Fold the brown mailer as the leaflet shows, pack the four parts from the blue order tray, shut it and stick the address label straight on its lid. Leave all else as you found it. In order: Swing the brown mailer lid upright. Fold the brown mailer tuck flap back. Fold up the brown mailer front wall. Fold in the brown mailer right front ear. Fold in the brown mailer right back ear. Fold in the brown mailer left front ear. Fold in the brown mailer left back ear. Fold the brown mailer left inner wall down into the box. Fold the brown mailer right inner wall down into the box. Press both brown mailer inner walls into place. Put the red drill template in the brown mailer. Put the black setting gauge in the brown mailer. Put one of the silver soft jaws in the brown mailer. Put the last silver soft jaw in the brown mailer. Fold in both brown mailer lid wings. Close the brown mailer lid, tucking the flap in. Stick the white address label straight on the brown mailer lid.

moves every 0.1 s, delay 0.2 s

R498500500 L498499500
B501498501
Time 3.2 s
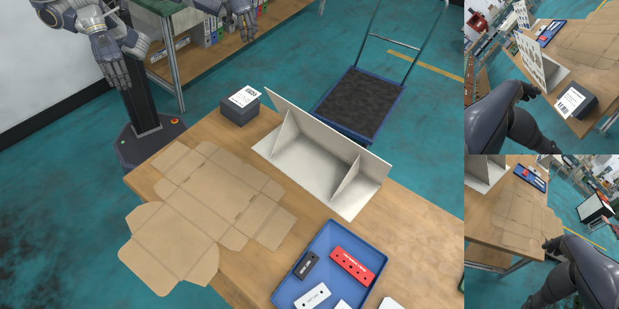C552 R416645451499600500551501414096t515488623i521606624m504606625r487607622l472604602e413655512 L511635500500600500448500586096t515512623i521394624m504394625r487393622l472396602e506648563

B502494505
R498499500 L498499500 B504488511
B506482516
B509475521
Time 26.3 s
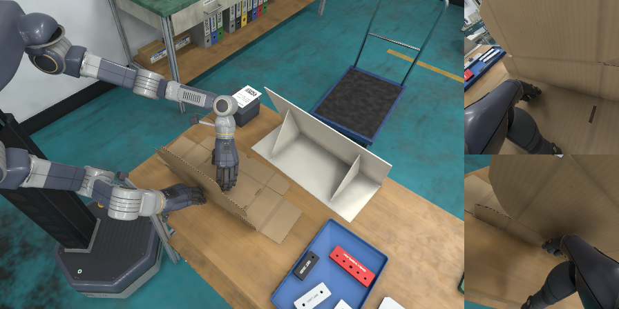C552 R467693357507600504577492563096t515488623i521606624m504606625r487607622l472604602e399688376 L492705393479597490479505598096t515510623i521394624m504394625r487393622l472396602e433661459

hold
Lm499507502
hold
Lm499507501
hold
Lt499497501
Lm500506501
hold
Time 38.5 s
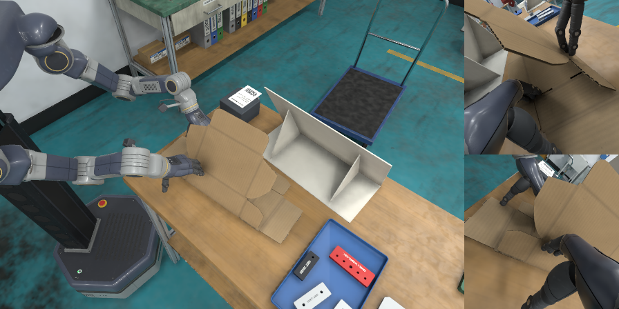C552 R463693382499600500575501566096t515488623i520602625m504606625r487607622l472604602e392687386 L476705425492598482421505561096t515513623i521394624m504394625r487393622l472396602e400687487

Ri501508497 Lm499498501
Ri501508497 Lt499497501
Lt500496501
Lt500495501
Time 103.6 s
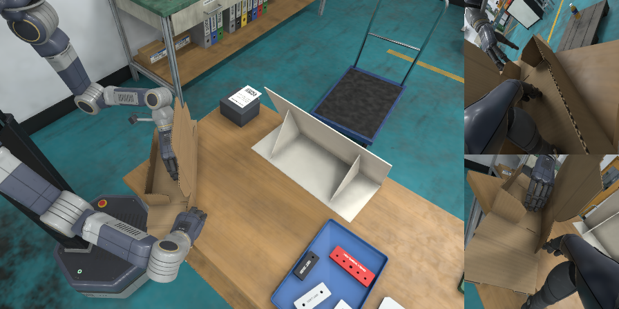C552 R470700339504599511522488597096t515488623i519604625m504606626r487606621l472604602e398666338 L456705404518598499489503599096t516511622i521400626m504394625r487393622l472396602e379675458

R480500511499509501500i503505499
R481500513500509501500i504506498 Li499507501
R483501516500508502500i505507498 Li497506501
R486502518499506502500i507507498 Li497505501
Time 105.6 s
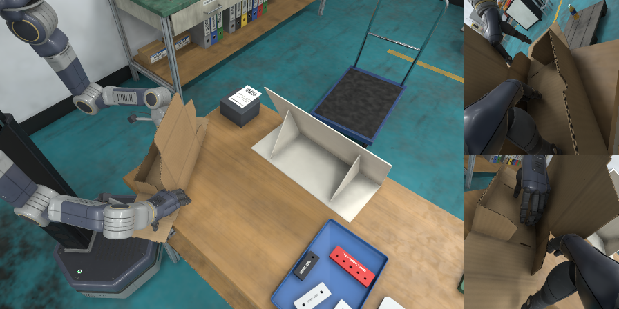C552 R456699355506599508555490583096t515488623i521605624m504606626r487606621l472604602e373675350 L455705405519598499490503599096t516511622i518403627m504394625r487393622l475397603e378675458

Li505489496l489495497
Li504491496l489494496
Ri510505498 Li503492497
Li502493497
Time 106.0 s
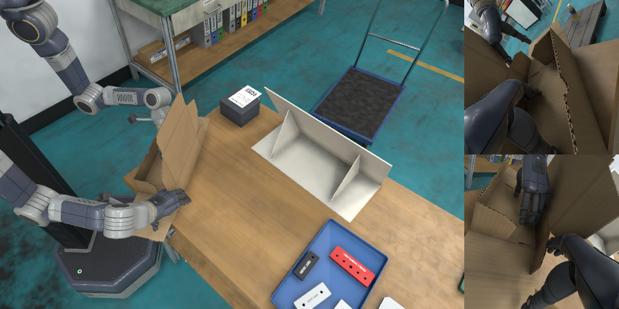C552 R456699356506599508555490583096t515488623i523605624m504606626r487606621l472604602e373675350 L455705405519598499491502600096t516512622i522396625m504394625r487393622l475397603e378675458

Ll488493496
Ri509504498 Li500497498l488493495
Ri509503498 Li499497499l488492495
Li499498499m501500500l488492494
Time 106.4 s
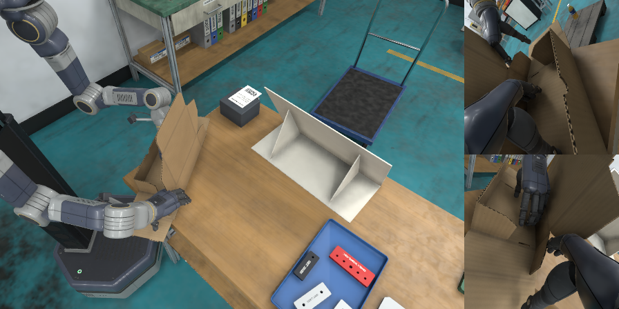C552 R456699356506599508555490583096t515488623i523606624m504606626r487606621l472604602e373675350 L455705405519598500491502600096t515512622i524392623m503394625r487393622l475397603e378675458

Ri508502499 Li498498499l488492494
Ri507499501 Li498500500m502500501
Ri507497501 Ll488491494
Li499500500
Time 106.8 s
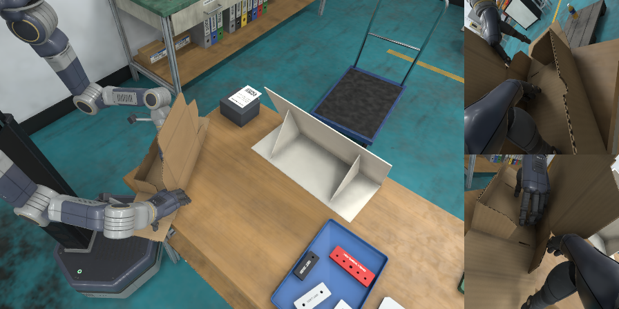C552 R456699356506599508555490583096t515488623i522605624m504606626r487606621l472604602e373675350 L455705405519598500491502600096t515512622i522392623m503394625r487393622l474397603e378675458

Li500502501l487491493
Ri507497501
Ri506496501m500500499 Li500503501
Ri506495501 Lm503500501l487490493
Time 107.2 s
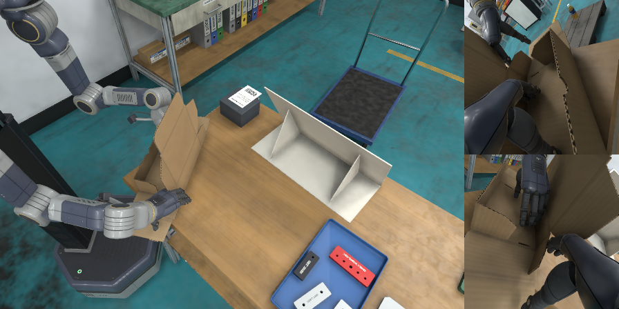C552 R456699356506599509555489583096t515488623i522603625m504606626r487606621l472604602e373675350 L455705405519598500491502600096t515512622i521392623m503393625r487393622l474396603e378675458

Ri506495501 Ll487490492
Ri505494502m500501500
Ri505494502
Ri505493502 Li501502501l487490492
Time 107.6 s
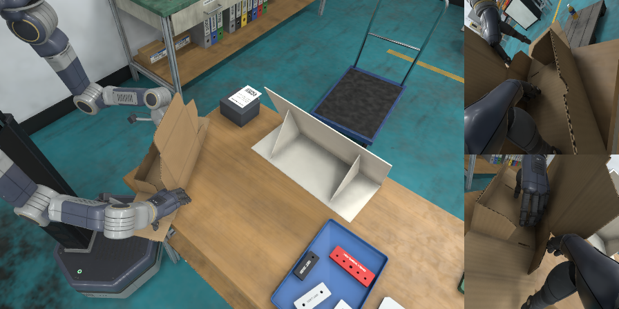C552 R456699356506599509555489583096t515488623i522602625m504606625r487606621l472604602e373675350 L455705405518598500491502600096t515512622i521394624m503393625r487393622l474396603e378675458

Ri505492502 Lm503500501l487489492
Ri505492502 Ll487489491
Ri505492502m501500500
Ri505492502
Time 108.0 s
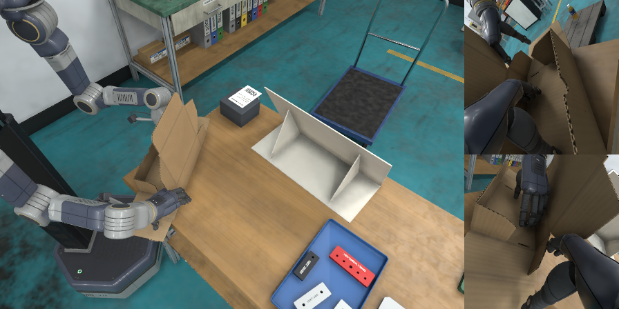C552 R456699356506599509555489583096t515488623i521601625m504607625r487606621l472604602e373675350 L455705405518598500491502600096t515512622i521394624m503393625r487393622l474396602e378675458

Ri504491502 Lm504501502l487489491
Rm500499501
Ll487488491
hold
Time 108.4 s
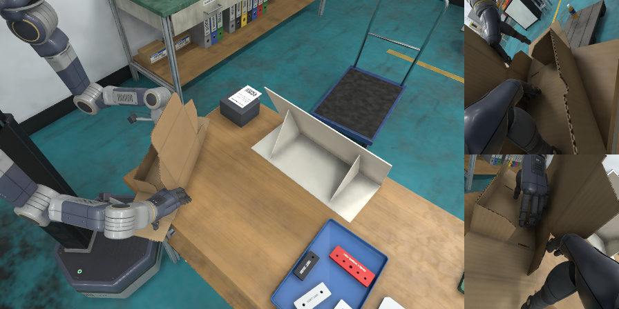C552 R456699357506599510555489583096t515488623i521600626m505607625r487606621l472604602e374675350 L455705405518598499491502600096t515512622i521394624m504393625r487393622l474396602e378675458

Li500502501l487488490
Rm499500500 Lm504501501l487489491
Lt504497501
Li499501500l487489491
hold
Rm500500499
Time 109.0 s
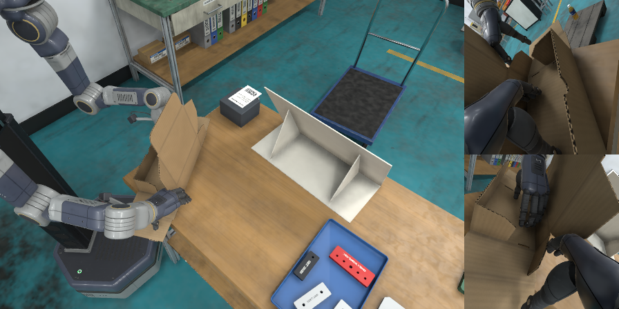C552 R456699357506599510555488583096t515488623i521599626m504606626r487606621l472604602e374675350 L455705405518598499490503600096t515512622i521395624m504394626r487393622l475395602e378675458

hold
Li500499500
Rm500501500 Lm503501501
Lm503501500l487488490
hold
Ri504492502
R499502502
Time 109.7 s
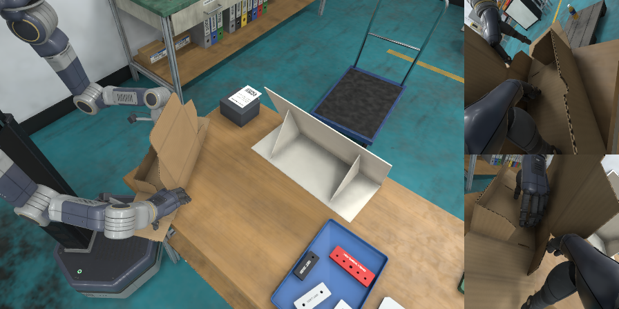C552 R456699357506599510555489583096t515488623i521599626m504607625r487606621l472604602e374675350 L455705405519598500490502600096t515511622i521394624m504393625r488393622l475395602e378675458

R501501498
R503500495 Li501501500l486489491
R505499494m501500500
R506499492i502500500 Ll490495495
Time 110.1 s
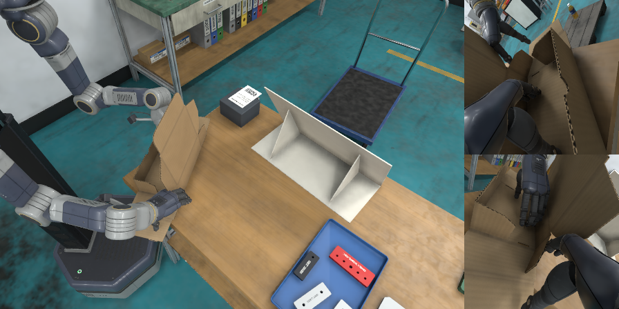C552 R456699355505599509553490584096t515488623i523593627m504607625r487606621l472604602e376675349 L455705405519598500490502599096t516512622i521394624m505393625r487393622l472390599e379675458

R508499492i501502499 Li500501500l492497496
R509500492i501503499m500499500 Li500502500m501502501l493499498
R509500492i499503499 Li499504501l494500499
R509500492i498504499 Li499504501m500501501l495501500
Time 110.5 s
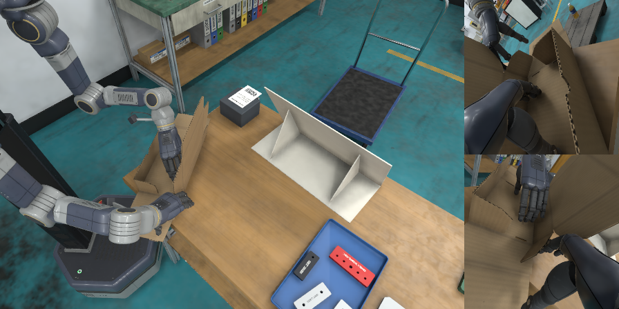C552 R459699352505600507552491585096t515488623i525593627m505607625r487606621l472604602e380674348 L455705405518598500490502599096t517512622i522395624m506394625r487393622l465387597e379675458

R509499493i497507499 Li499505501m499501501l497501500
R506500496i497509498 Li500506502l499501500
R502500498i498507498 Li500507502m498501501l501500499
Ri499504499 Lt502496501i500508503l502501500
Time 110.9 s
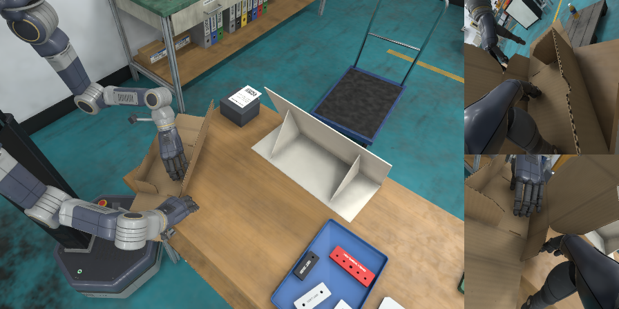C552 R463699348505600507551492585096t515488623i523600626m504606625r487606621l472604602e384673347 L455705405518598500490502599096t517512622i521398624m506394625r487393622l462391599e379675458

Li500510503m498500501l502502501
Lt501496501i500509502l502502501
Lm498500500
Li500506501l501499499
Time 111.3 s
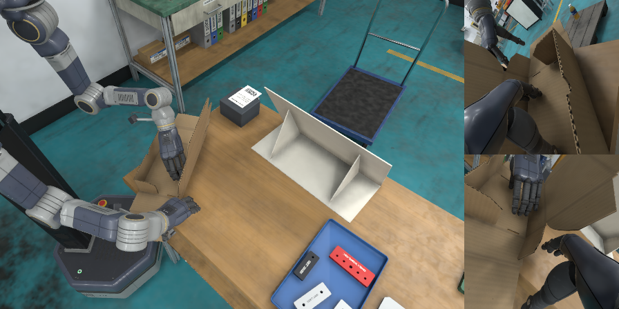C552 R463699348505600507551492585096t515488623i521605624m504606625r487606621l472604602e384673347 L455705405518598499490503599096t517513622i520400626m505395626r487393622l466396603e379675458

Ll501498498
Lm501499499l504497498
hold
hold
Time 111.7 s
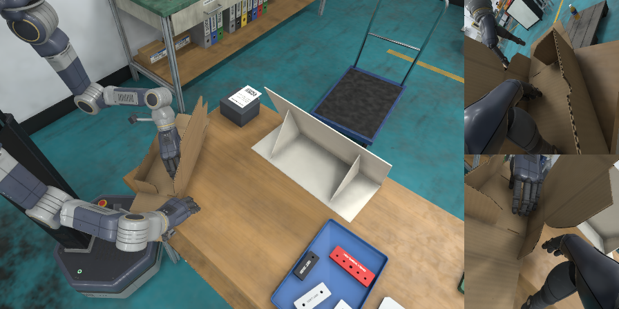C552 R463699348505600507551492585096t515488623i521606624m504606625r487606621l472604602e384673347 L455705404518598499489503599096t516513622i521400626m503394626r487393622l469399604e379675458

hold
hold
Li501507501
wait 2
Li500508502
Li500509502
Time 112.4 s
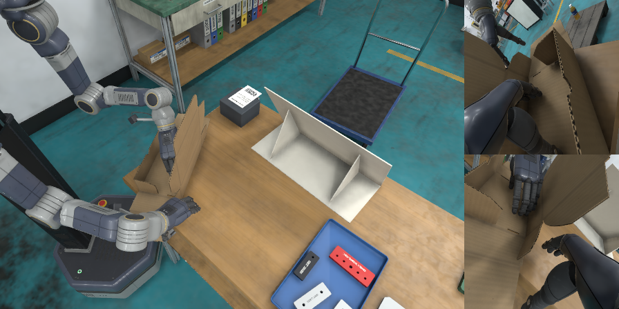C552 R463699348505600507551492585096t515488623i521606624m504606625r487606621l472604602e384673347 L455705404518598499489503599096t517513622i521399625m504394625r487393622l472397603e379675458

hold
hold
Li500509502
Lt500495500
hold
hold
Lt501496501
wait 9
Lt500496501
hold
hold
hold
hold
hold
hold
hold
hold
R498503492501496500500
R494506484501492500500
R491505485501492500500
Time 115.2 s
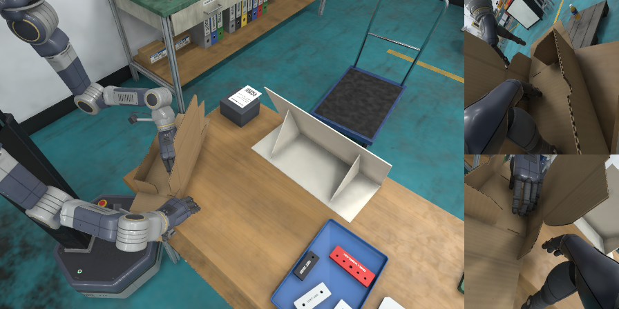C552 R463699348505600507551492586096t515488623i521606624m504606625r487606621l472604602e384673346 L455705404518598499489503599096t516512622i521400626m504394625r487393622l472396603e379675458

R489503490501494500500
R484501497499498500500
R481499502498502501500
R481499505499504501500
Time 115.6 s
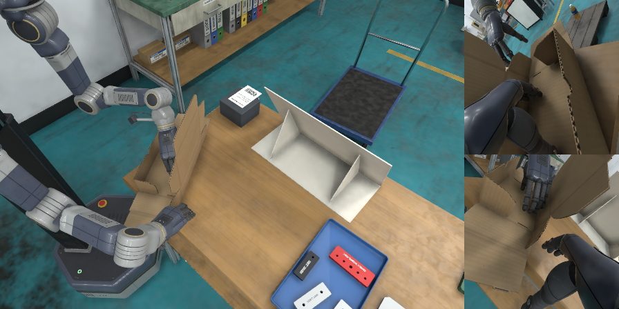C552 R459701342504600509542490590096t515488623i521606624m504606625r487606621l472604602e383673345 L455705404518598499489503599096t516512622i521400626m504394625r487393622l472396603e379675458

R482500506499506501500
R484500508499507500500
R486499509499507500500
R491499506 Li501508502
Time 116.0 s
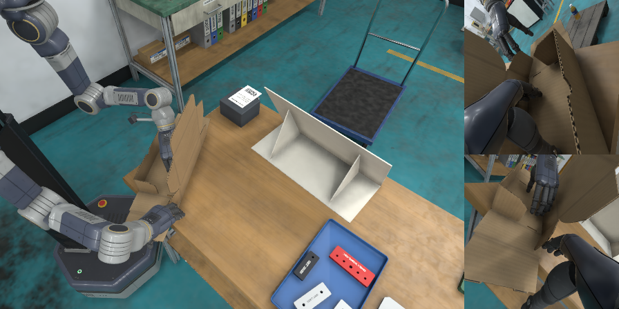C552 R451701344504600506548493587096t515488623i521606624m504606625r487606621l472604602e374675348 L455705404518598499489503599096t516512622i521400626m504394625r487393622l472397603e379675458

hold
Ll499498499
hold
hold
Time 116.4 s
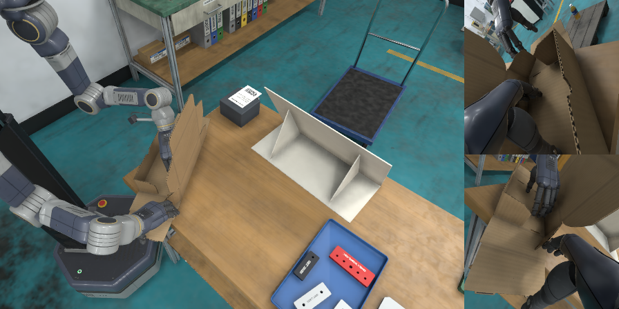C552 R448701346504600505553493585096t515488623i521606624m504606625r487606621l472604602e371676349 L455705404518598499489503599096t516512622i521400626m504394625r487393622l473397603e379675458

hold
Li501507501
Ll498498499
hold
Ri501500500
Li501508502
Li501509502l498498499
hold
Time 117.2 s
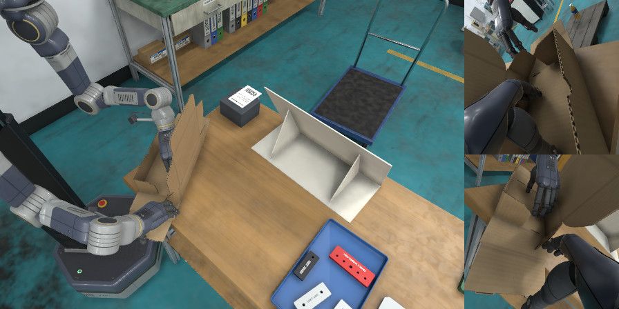C552 R448701346504600506552493585096t515488623i521606624m504606625r487606621l472604602e371676349 L455705404518598499489503599096t516512622i521400625m504394625r487393622l472396602e379675458

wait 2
Ri500499500
Ri500498500
Ri500498500
Ri500498501
Ri500497501 Ll498499499
Ri500496501
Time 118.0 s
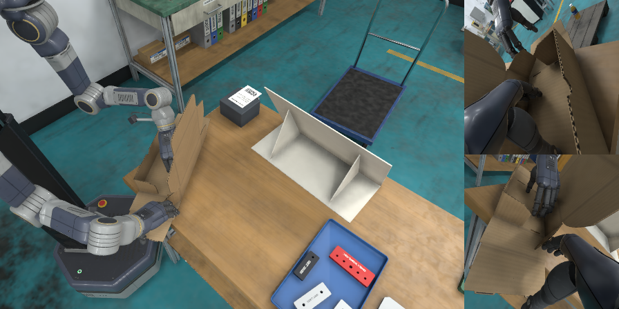C552 R448701346504600506552493585096t515488623i521603624m504606625r487606621l472604602e371676349 L455705404518598499489503599096t516512622i521400626m504394625r487393622l472395602e379675458

Ri500496501 Ll498499500
Ri500496501 Ll498500500
Ri500495501
Ll498500500
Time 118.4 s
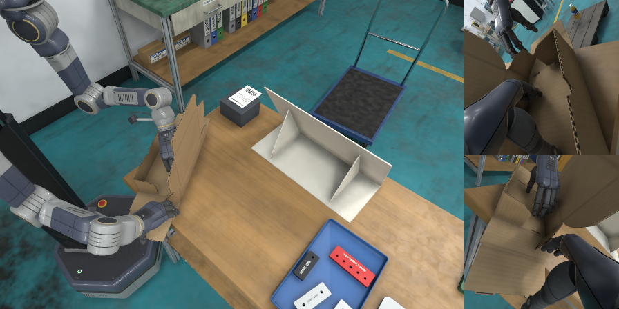C552 R448701346504600506552493585096t515488623i521599626m504606625r487606621l472604602e371676349 L455705404518598499489503599096t516512622i521400626m504394625r487393622l472395602e379675458

Ri501497501 Ll499501501
hold
Ll499502501
Ri500502500
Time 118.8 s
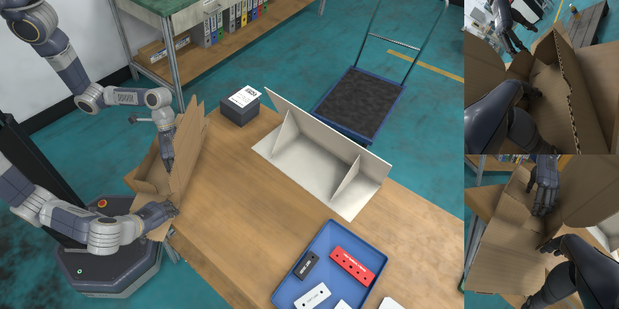C552 R448701346504600506552493585096t515488623i521594627m504606625r487606621l472604602e371676349 L455705404518598499489503599096t516512622i521400626m504394625r487393622l472395602e379675458

Ri500503499
Ri500504499
R499500501i500505498 Ll500499500
Ri500504499 Lt500496500l500501500
Ll500502501
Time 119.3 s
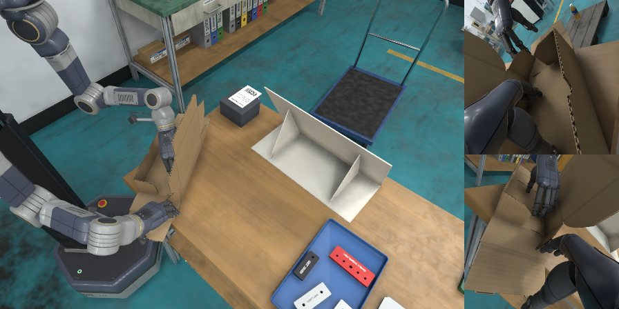C552 R447701346504600506552493585096t515488623i521597626m504606625r487606621l472604602e371676349 L455705404518598499489503599096t516512622i521400626m504394625r487393622l471397603e379675458

Ri500500501 Ll500501500
R500500500 Ll500498499
Ri500500499 Ll500496498
R498500502500502500500i500501499
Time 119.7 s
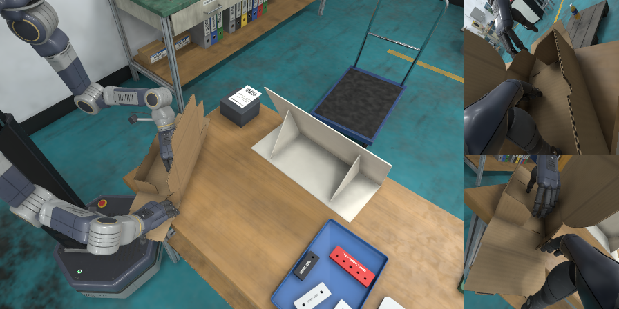C552 R448701346504600506552493585096t515488623i521599626m504606625r487606621l472604602e371676349 L455705404518598499489503599096t516511622i521400626m504394625r487393622l472398603e379675458

R494500507499505501500i500504498
R492500510499507501500i500504499
R491499511499507500500i500502500 Ll499500500
R491499511499507500500i500499500
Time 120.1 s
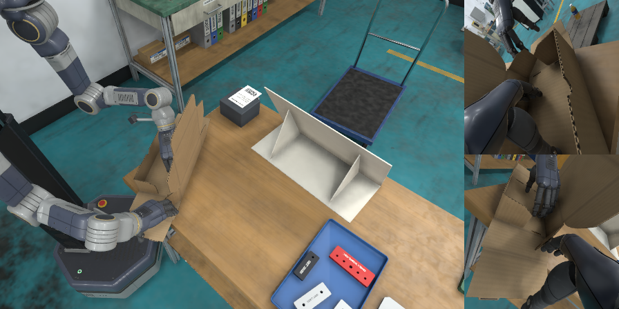C552 R446701349503600505558494581096t515488623i521600625m504606625r487606621l472604602e367676351 L455705404518598499489503599096t516511622i521400626m504394625r487393622l472395602e379675458

R491500511500507500500 Lt500497501
R492500508500506500500i501497501
hold
R499500501i501498501
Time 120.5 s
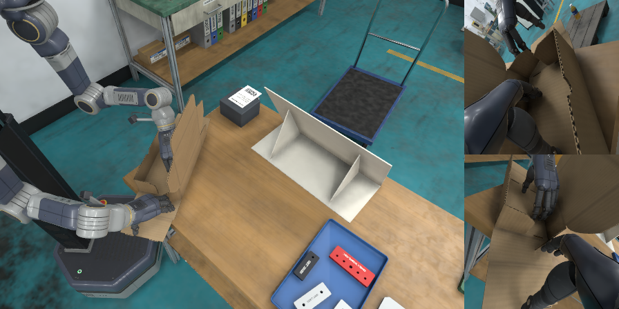C552 R442701353504600504566495575096t515488623i520599625m504606625r487606621l472604602e358676353 L455705404518598499489503599096t516512622i521400626m504394625r487393622l472395602e379675458

Ri500498500
Ri500499500 Ll499500500
Ri500499500 Ll499501500
Ri501500500 Ll499502501
hold
Ll500504502
Ll499502501
Ll500502501
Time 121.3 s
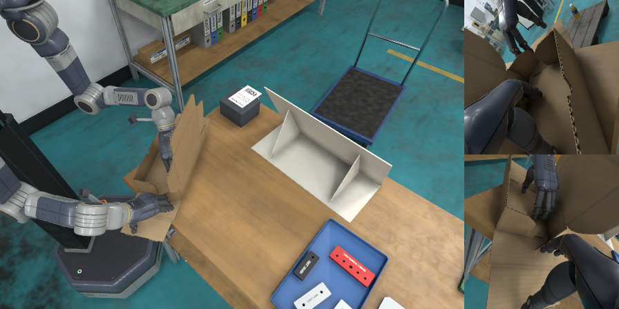C552 R442701353504600503566495575096t515488623i521596626m504606625r487606621l472604602e358676353 L455705404518598499489503599096t516511622i521400626m504394625r487393622l472399603e379675458

Ll500498499
Ll500497499
Ri499500500 Ll500497499
Ll500497499
Ll499499499
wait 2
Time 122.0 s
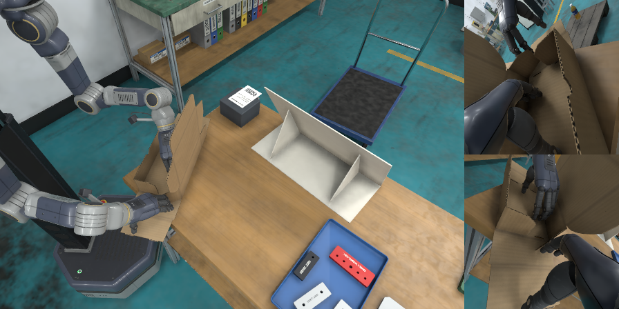C552 R442701353504600503566495575096t515488623i520595626m504606625r487606621l472604602e358676353 L455705404518598499489503599096t515511622i521400626m504394625r487393622l473396602e379675458

Ri501500500
hold
Li500508502
hold
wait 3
